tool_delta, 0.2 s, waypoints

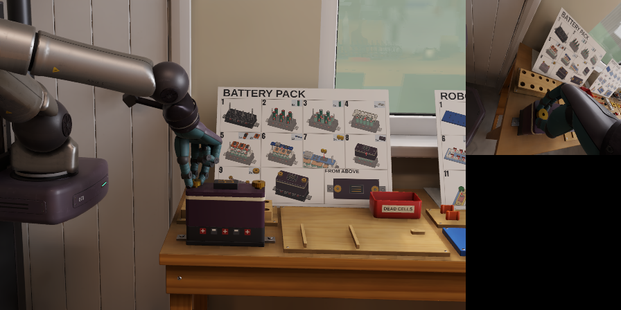R -76 358 1365, 0 100 0, 45 0 89, 15, tips 13 30 124, 23 58 125, 6 63 125, -10 43 56, -22 42 51. Base. Camera 475, 0 22 98, 100 -1 0

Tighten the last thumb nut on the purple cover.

R497499500500500501485t504516495i499493497m499490496r500500500l501499501 B500500500
